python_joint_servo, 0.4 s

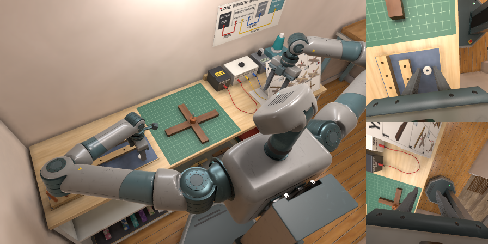R joints 134 73 -121 131 -68 86 -51, 407 -350 249, -3 14 -99, -97 -25 0, 60. L joints 83 61 -100 125 77 -78 -19, 470 312 29, 0 0 -100, -100 -9 0, 41. Torso joints 733. Base. Camera -155 410 1101, 54 -27 -80, -42 -90 3
right.servo_j([2.340, 1.275, -2.115, 2.282, -1.179, 1.493, -0.882])
right.gripper.move(0.060)
left.servo_j([1.440, 1.068, -1.744, 2.185, 1.350, -1.370, -0.340])
left.gripper.move(0.041)
torso.move(0.733)
base.move(0.000, 0.000, 0.000)

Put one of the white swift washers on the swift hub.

left.servo_j([1.422, 1.070, -1.751, 2.178, 1.331, -1.355, -0.344])
